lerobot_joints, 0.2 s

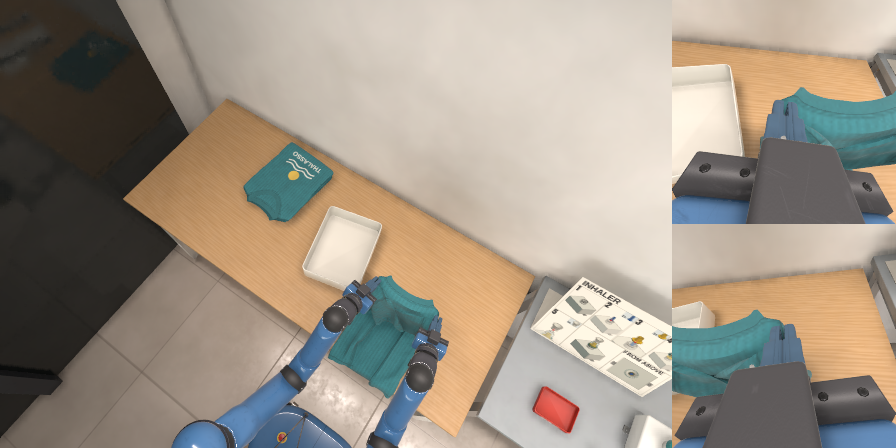R joints -9 38 109 -1 -84 1, 728 -122 1101, 88 11 -46, 12 -99 0, 4. L joints -9 38 108 0 -83 0, 730 110 1097, 88 -14 -46, -16 -99 0, 3. Torso joints 561. Base. Camera 345 3 2388, 34 24 -91, 56 -83 0
{"right_j1.pos": -8.7, "right_j2.pos": 37.6, "right_j3.pos": 108.9, "right_j4.pos": -1.5, "right_j5.pos": -84.0, "right_j6.pos": 0.7, "right_grip.pos": 4, "left_j1.pos": -9.3, "left_j2.pos": 37.6, "left_j3.pos": 108.0, "left_j4.pos": -0.3, "left_j5.pos": -83.2, "left_j6.pos": 0.3, "left_grip.pos": 3, "t1.pos": 560.9, "forward.pos": 0.0, "left.pos": 0.0, "turn_left.pos": 0.0}

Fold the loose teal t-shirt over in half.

{"right_j1.pos": -9.3, "right_j2.pos": 31.0, "right_j3.pos": 114.8, "right_j4.pos": -1.9, "right_j5.pos": -81.8, "right_j6.pos": 1.4, "right_grip.pos": 0, "left_j1.pos": -9.8, "left_j2.pos": 31.0, "left_j3.pos": 114.2, "left_j4.pos": -0.8, "left_j5.pos": -81.2, "left_j6.pos": 0.4, "left_grip.pos": 0, "t1.pos": 560.9, "forward.pos": 0.1, "left.pos": 0.1, "turn_left.pos": 0.0}
